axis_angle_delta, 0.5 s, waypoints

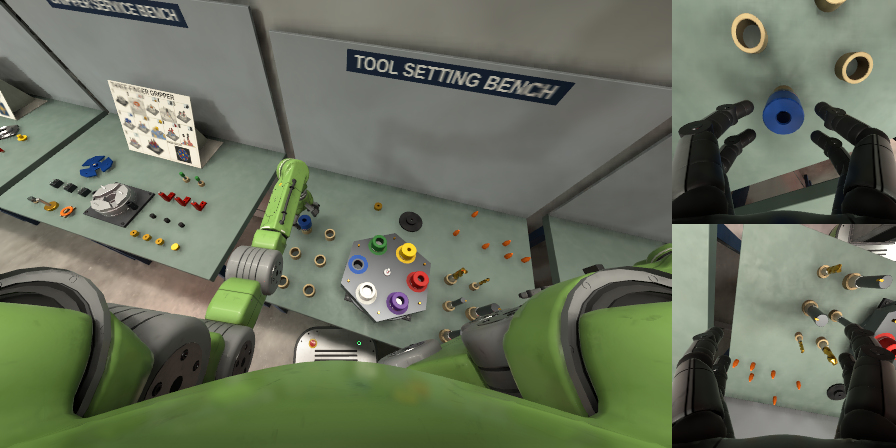R 208 -559 258, 0 0 -100, 0 100 0, 126, tips 18 -74 147, 18 74 147, -18 74 147, -18 -74 147. L 556 125 101, 0 0 -100, -71 71 0, 65, tips 19 41 147, 18 -41 147, -18 -41 147, -18 41 147. Base. Head 0 60. Camera 99 -2 848, 50 0 -87, 0 -100 0

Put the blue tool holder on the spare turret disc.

right position: 0.0 0.0 0.0; rotation: -0.70 -0.72 0.03 0.1; index: 0.0 0.0 0.0; middle: 0.0 0.0 0.0
left position: 0.1 -0.1 -2.7; rotation: 0.12 -0.99 -0.12 0.2; gripper: 2.1; thumb: 0.0 -1.9 -0.1; index: 0.0 2.0 -0.1; middle: 0.0 2.1 -0.1; ring: 0.0 -2.0 -0.1
base: 0.0 0.0 0.0
